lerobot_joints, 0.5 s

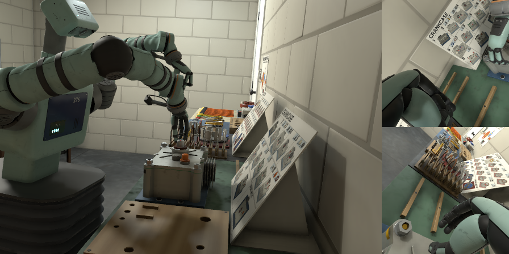R joints 122 25 -92 91 119 -43 20, 413 179 999, 0 -1 -100, 16 99 -1, 24, tips 12 21 104, 17 58 105, 3 58 106. L joints 74 134 -41 128 142 -70 34, 361 360 1141, 0 0 -100, -98 20 0, 0, tips 18 -37 67, 14 -40 105, 5 -37 62. Torso joints 201. Camera 741 -872 1241, -26 95 -18, 96 28 6
{"right_j1.pos": 122.1, "right_j2.pos": 24.8, "right_j3.pos": -91.8, "right_j4.pos": 91.2, "right_j5.pos": 119.2, "right_j6.pos": -43.4, "right_j7.pos": 20.0, "right_grip.pos": 30, "right_thumb_x.pos": 12.5, "right_thumb_y.pos": 20.9, "right_thumb_z.pos": 104.3, "right_index_x.pos": 17.5, "right_index_y.pos": 57.8, "right_index_z.pos": 105.2, "right_middle_x.pos": 3.1, "right_middle_y.pos": 58.0, "right_middle_z.pos": 105.5, "left_j1.pos": 73.7, "left_j2.pos": 134.4, "left_j3.pos": -41.0, "left_j4.pos": 127.9, "left_j5.pos": 141.5, "left_j6.pos": -69.9, "left_j7.pos": 33.7, "left_grip.pos": 0, "left_thumb_x.pos": 17.9, "left_thumb_y.pos": -36.9, "left_thumb_z.pos": 67.4, "left_index_x.pos": 14.5, "left_index_y.pos": -39.9, "left_index_z.pos": 104.5, "left_middle_x.pos": 4.9, "left_middle_y.pos": -36.8, "left_middle_z.pos": 62.5, "t1.pos": 200.6}

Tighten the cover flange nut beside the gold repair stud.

{"right_j1.pos": 111.4, "right_j2.pos": 17.4, "right_j3.pos": -82.9, "right_j4.pos": 67.2, "right_j5.pos": 130.1, "right_j6.pos": -57.6, "right_j7.pos": -3.7, "right_grip.pos": 31, "right_thumb_x.pos": 12.6, "right_thumb_y.pos": 20.7, "right_thumb_z.pos": 104.4, "right_index_x.pos": 17.4, "right_index_y.pos": 57.8, "right_index_z.pos": 105.1, "right_middle_x.pos": 3.1, "right_middle_y.pos": 58.1, "right_middle_z.pos": 105.5, "left_j1.pos": 73.8, "left_j2.pos": 134.6, "left_j3.pos": -41.1, "left_j4.pos": 128.0, "left_j5.pos": 141.7, "left_j6.pos": -69.9, "left_j7.pos": 33.6, "left_grip.pos": 0, "left_thumb_x.pos": 17.9, "left_thumb_y.pos": -36.9, "left_thumb_z.pos": 67.5, "left_index_x.pos": 14.2, "left_index_y.pos": -40.4, "left_index_z.pos": 104.8, "left_middle_x.pos": 4.9, "left_middle_y.pos": -37.1, "left_middle_z.pos": 62.2, "t1.pos": 200.6}
